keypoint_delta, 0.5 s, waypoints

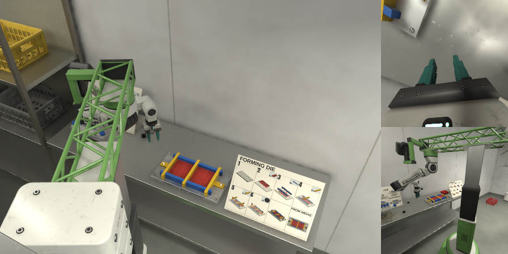R -240 1374 1491, 0 100 0, -96 0 -28, 42. Base. Camera 1475, -1 65 76, 100 1 0

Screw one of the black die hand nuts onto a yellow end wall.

R427513609483500529516500474
